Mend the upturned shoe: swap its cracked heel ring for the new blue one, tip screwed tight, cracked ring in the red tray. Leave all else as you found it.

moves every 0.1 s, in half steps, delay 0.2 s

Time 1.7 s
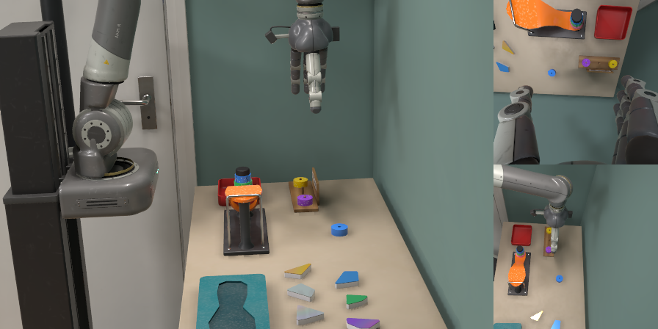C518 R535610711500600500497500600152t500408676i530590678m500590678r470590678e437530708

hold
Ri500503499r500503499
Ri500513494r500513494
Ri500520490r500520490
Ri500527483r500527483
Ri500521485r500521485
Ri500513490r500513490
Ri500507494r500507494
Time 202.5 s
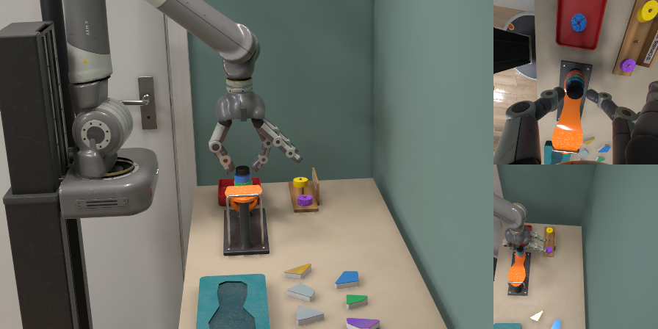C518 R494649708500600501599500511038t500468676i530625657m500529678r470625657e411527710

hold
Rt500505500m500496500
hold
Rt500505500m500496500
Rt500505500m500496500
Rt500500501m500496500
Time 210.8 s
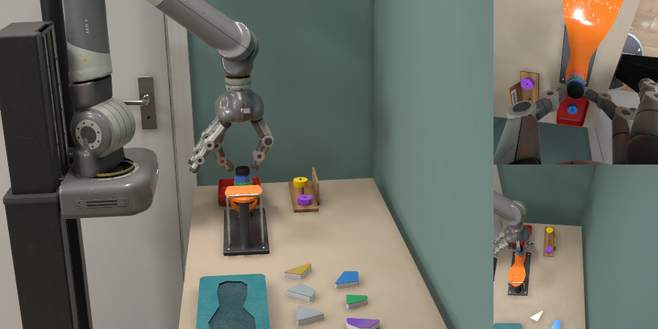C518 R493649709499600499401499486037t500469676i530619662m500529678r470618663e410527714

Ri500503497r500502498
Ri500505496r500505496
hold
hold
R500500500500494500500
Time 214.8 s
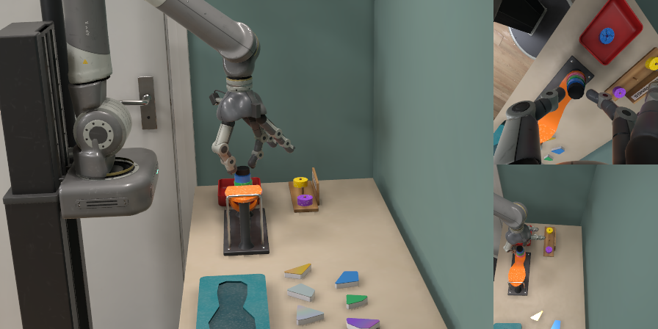C518 R494649709499600501573500568038t500469676i530624657m500530678r470625657e411527709

R500500500500440500500
R498500500500440500500
R500500498500442500500
R500500498500442500500
R500500500500440500500
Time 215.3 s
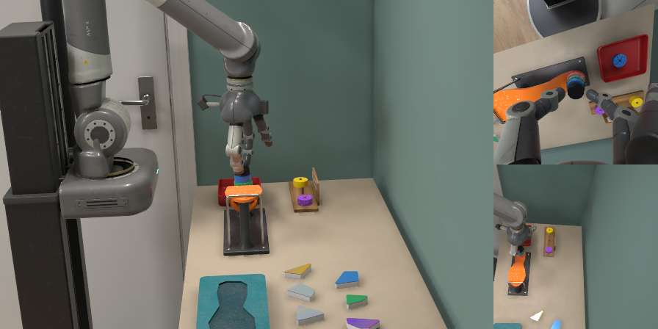C518 R494649709499600501518500598038t500469676i530624657m500530678r470625657e411527708

R498500502500440500500
R500500500500440500500
R500500500500440500500
R500500500500440500500
R500500500500446500500
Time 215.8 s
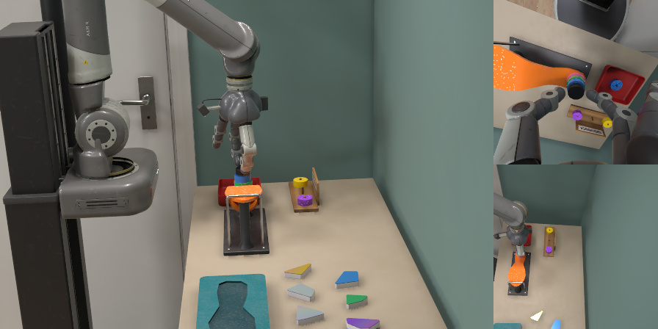C518 R493649709499600500461500592038t500469676i530624657m500530678r470625657e411527708

R500500500500468500500
hold
hold
hold
hold
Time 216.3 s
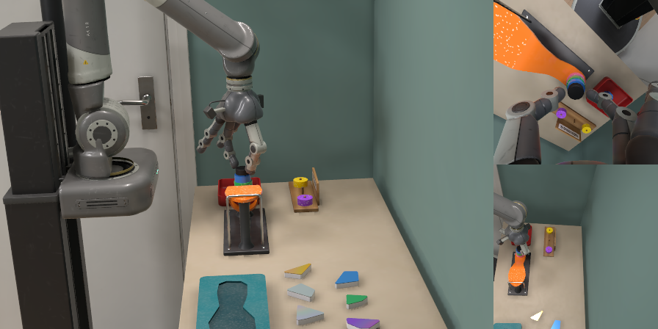C518 R493649709499600500438500579038t500469676i530624657m500530678r470625657e411527707

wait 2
Rt500504500m500495500
hold
Rt500504500
Rt500504500m500495500
Rt500504500m500495500
Rt500504500m500500501
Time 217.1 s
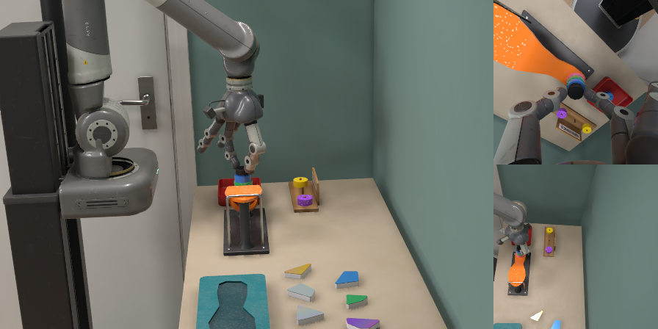C518 R493649709499600500439500579028t500473676i530624657m500525678r470625657e411527707

R502498500t500504500m500501500
Rt500502499i500499500m500495498r500499501
Rt500503499i500496503m500490497r500496503
Ri500493506r500494505
R500502500t500503499i500494505r500493506
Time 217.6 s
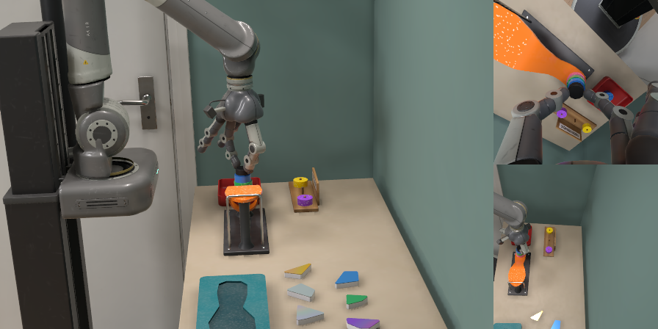C518 R493649709499600500439500579023t500476675i530622659m500523678r470623658e411527707

Ri500492506r500492506
R500500500i500492506m500493498r500493505
Ri500493505
Ri500495503r500495503
Ri500497502m500493498
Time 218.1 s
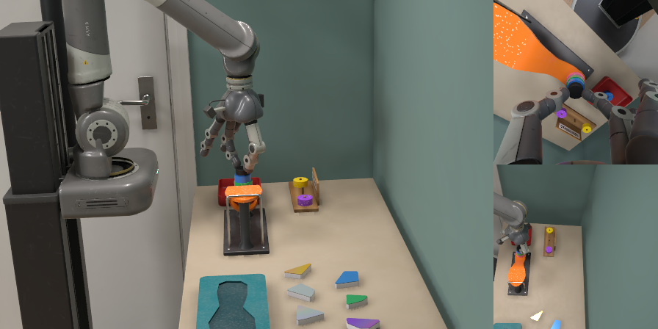C518 R493648709499600500439500579021t500477675i530611667m500521678r470613666e411527707

Rr500496502
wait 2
R500502500500508500500i500499500
R500500500500536500500
R500500500500562500500
R500500500500574500500
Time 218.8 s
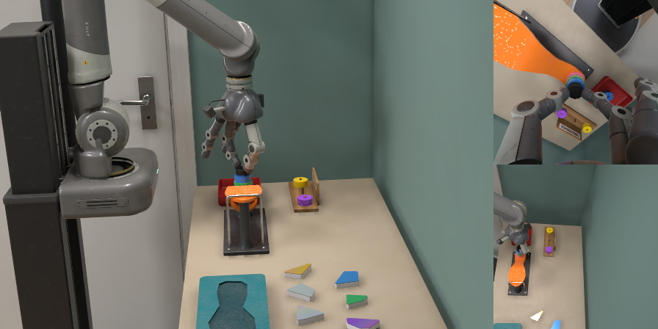C518 R493648709499600500443500582021t500477675i530608670m500521678r470608669e411527707

R500502500500576500500t500504499
R500500500500576500500
R500500500500576500500
R500500500500576500500
R500502498500576500500
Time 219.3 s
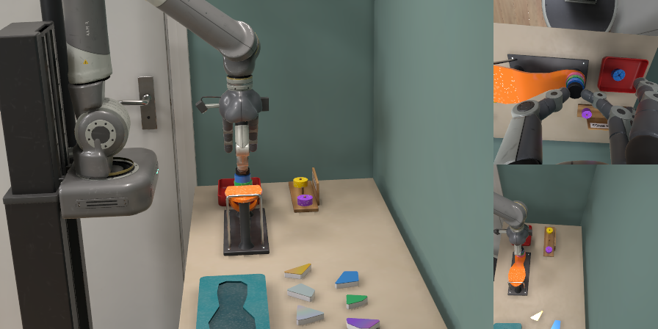C518 R493648709499600500503500600019t500477675i530607669m500520677r470608669e411527708

R500500498500576500500m500495499
R500500500500576500500
R500500500500576502500t500502500m500494499r500500501
R500502498500574502500t500503499i500498502m500494498r500497502
R502500498500574500500t500503499i500495503m500493497r500494503
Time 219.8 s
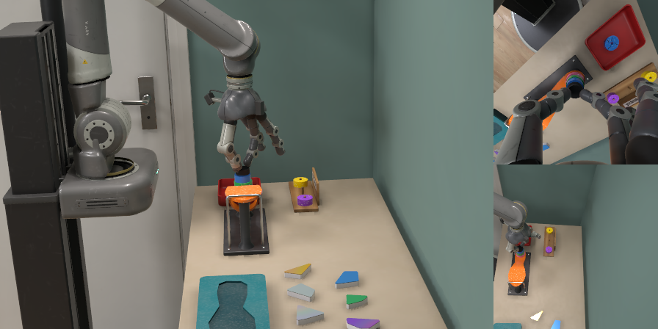C518 R494648709499600501569500572014t500480675i530608669m500517677r470608669e410527709

R500500500498576500500t500503499i500492504m500492497r500493504
R498500500498576500500i500493504r500493504
R498500500500576500500i500494503r500494503
R500500500500576500500i500495503r500495502
R500500498500576500500i500496502
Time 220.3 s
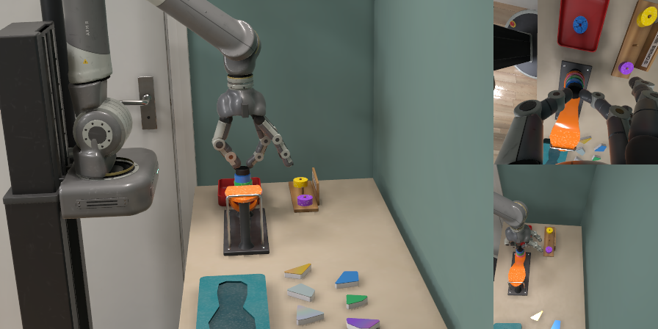C518 R495648709500600501600500501011t500482674i530600674m500516677r470600674e410527710

R498500498500574500500r500498501
R500500500500574500500
R500500500500576500500i500499500m500492497
R500500500500576500500
R498500500500576502500
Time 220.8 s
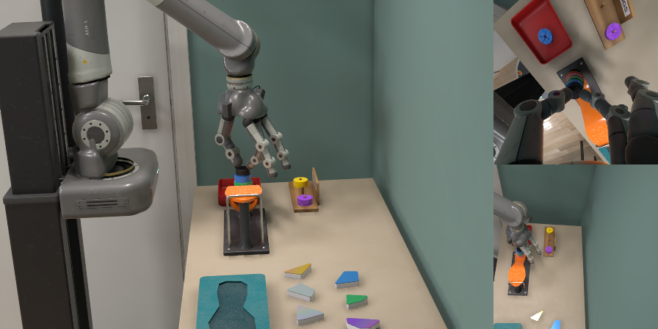C518 R495648709500600501576500435011t500482674i530596676m500516677r470595676e410527710

R498500500500576502500
R500500500500576500500
R498500500500576500500
R498500500500576500500
R498500502500574500500
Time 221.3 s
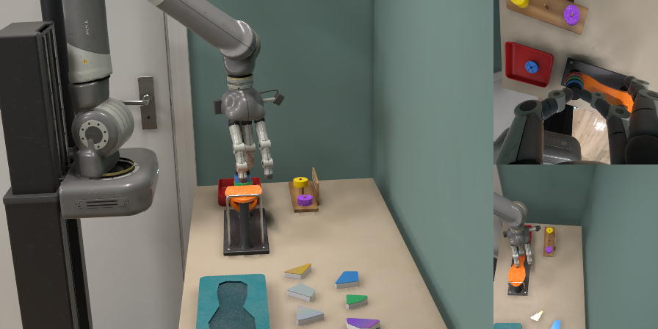C518 R495648708500600500512500401011t500482674i530595676m500516677r470595676e410527711

R498500502500574500500
R498500500500576500500
R498500502500576500500
R498500502500576500500
R500500500500484500500
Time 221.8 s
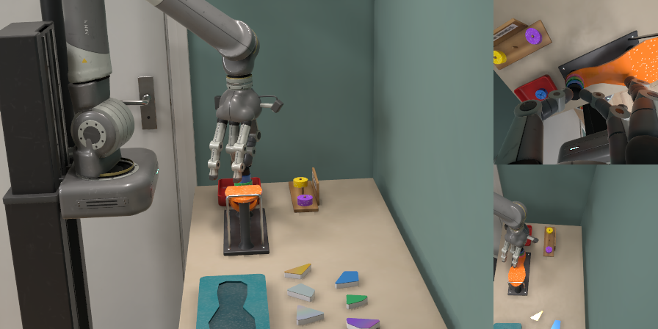C518 R494648707500600499443500418011t500483674i530595676m500517677r470595676e410527712

hold
hold
hold
hold
R500500500m500493497
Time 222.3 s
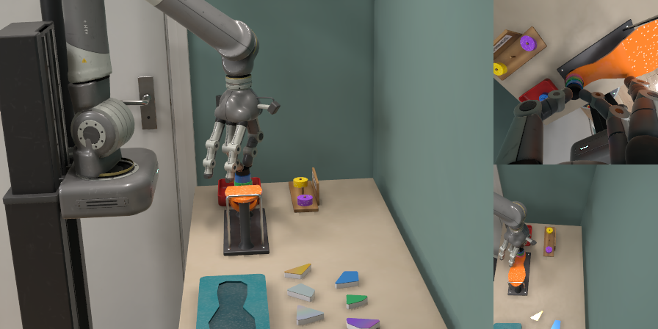C518 R494648707500600499443499418011t500482674i530595676m500516677r470595676e409527712

Rt500497501i500509496m500499499r500509496
Rt500491502i500520489m500508501r500517491
Rt500487502i500527482m500513502r500522487
Rt500487502i500520485m500513502r500516489
Rt500492501r500512490
Rr500505496
Rt500499500i500502499m500501500r500509492
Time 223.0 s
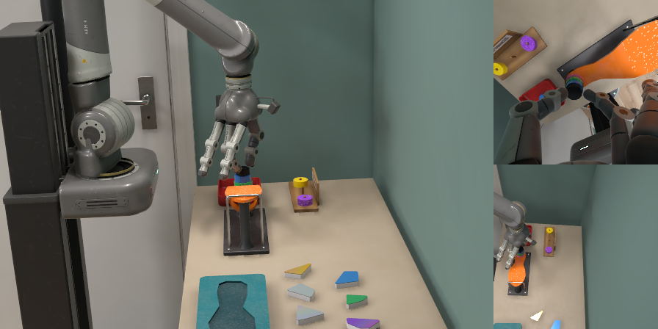C518 R494648707500600499443499418034t500470676i530622659m500528678r470618663e409527712

hold
Rr500505496
Rr500503497
Rr500501499
hold
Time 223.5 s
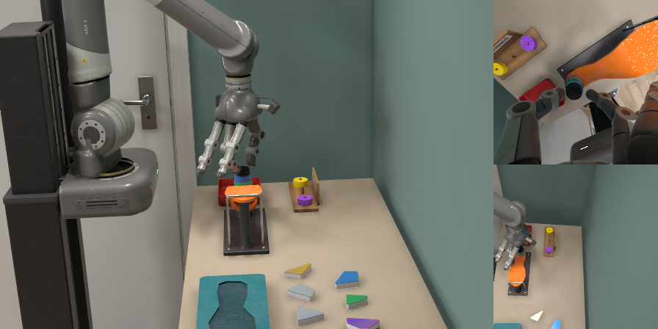C518 R494648707500600499443499418038t500468676i530625657m500529678r470624658e409527712

hold
R500500500500494500500
R500500502500472500500
R500500502500450500500
R500500502500440500500
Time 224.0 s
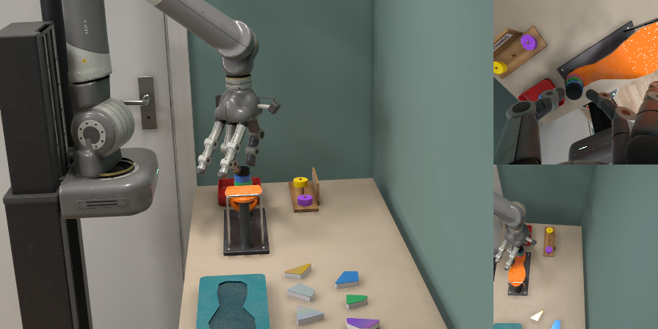C518 R494648707500600499451499413038t500468676i530625657m500529678r470625657e409527712

R500500502500440500500
R500500504500440500500
R500500502500446500500
R500500502500468500500
hold
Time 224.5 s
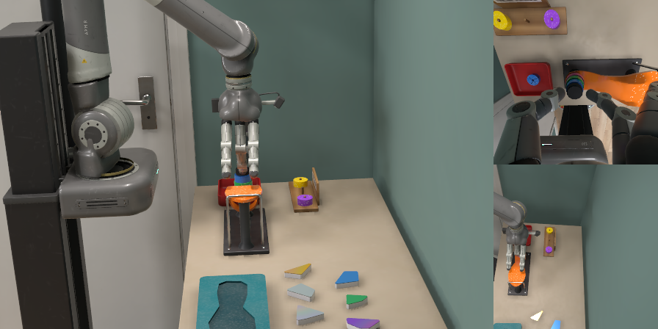C518 R494648708501600499505499400038t500468676i530625657m500529678r470625657e409527711

hold
hold
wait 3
Rt500506500m500494500
hold
Rt500506500m500494500
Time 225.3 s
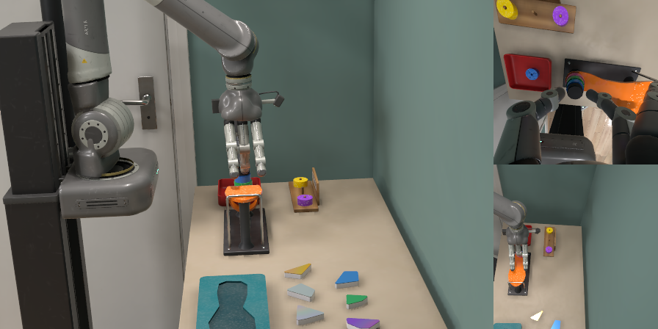C518 R494648708501600499509499400038t500468676i530625657m500529678r470625657e409527711

Rt500506500m500494500
Rt500506500m500494500
Rt500506500m500494500
Rt500506500m500494500
Rt500502499m500497499
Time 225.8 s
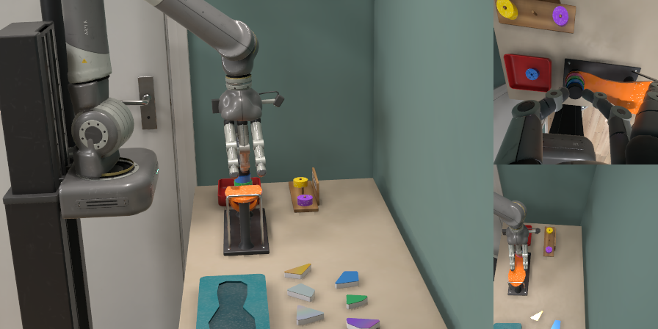C518 R494648708501600499509499400020t500477676i530625657m500520678r470625657e409527711

Rt500504498i500498502m500493497r500497502
Ri500495505m500492496r500494505
Rt500506498i500493506m500491497r500493506
R500500500i500493506m500490497r500492506
Rt500505498i500492506m500489496r500492506
Rt500505499i500493505m500488496r500492506
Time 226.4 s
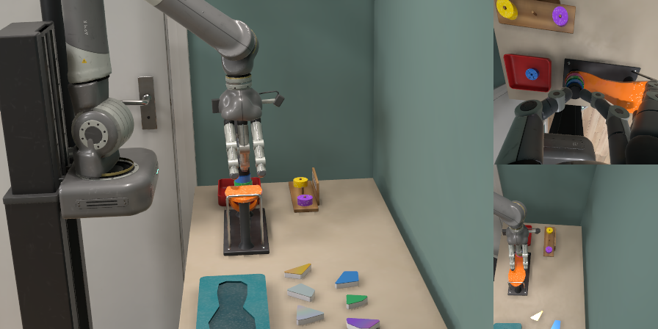C518 R495648708501600499509499400011t500482675i530619662m500517678r470618662e409527711

Ri500494505r500492505
Ri500492505r500492505
Rt500505498i500492505r500492505
R500500500m500488495r500492505
Ri500495503
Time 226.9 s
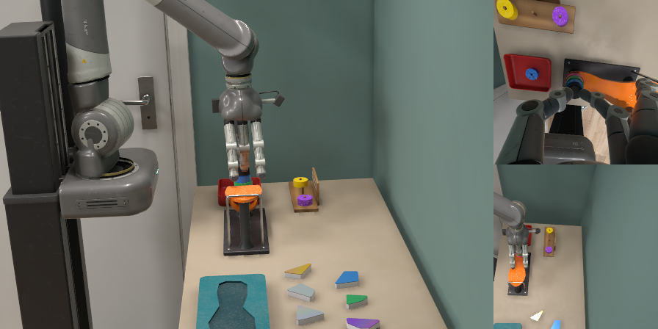C518 R495648708501600499509499400010t500483675i530608670m500516678r470606671e409527711

hold
hold
hold
hold
R500500500500502500500
R500500500500510500500
